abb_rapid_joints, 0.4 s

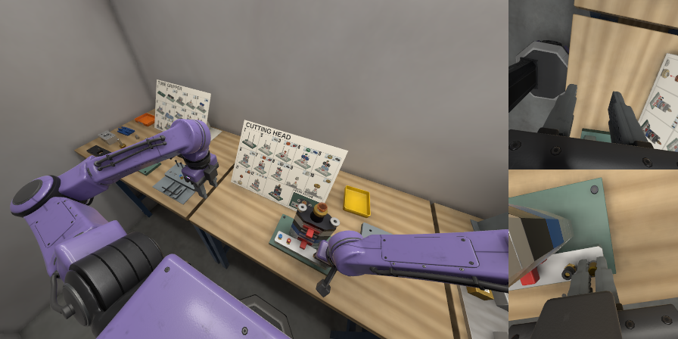R joints 129 15 39 131 -84 -48 119, 367 -88 54, 21 0 -98, 0 -100 0, 11. L joints 151 98 43 137 -37 -131 1, 334 335 201, 0 0 -100, 100 0 0, 42. Torso joints 787. Base. Camera 117 39 653, 59 33 -73, 49 -87 0
T_ROB_R: MoveAbsJ [129.2,14.9,38.8,131.1,-84.2,-47.5,119.1], vmax, fine, tool0;
T_ROB_R: g_MoveTo 10.8;
T_ROB_L: MoveAbsJ [151.0,97.7,42.5,137.4,-37.1,-131.0,1.2], vmax, fine, tool0;
T_ROB_L: g_MoveTo 41.9;
Set_torso [787.0];
Set_base [0.0,0.0,0.0];

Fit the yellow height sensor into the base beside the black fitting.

T_ROB_R: MoveAbsJ [127.3,14.3,38.1,129.9,-85.7,-46.7,119.3], vmax, fine, tool0;
T_ROB_R: g_MoveTo 0.3;
T_ROB_L: MoveAbsJ [151.2,96.9,42.2,136.8,-37.2,-130.3,0.7], vmax, fine, tool0;
Set_torso [785.8];
Set_base [0.1,0.1,0.0];
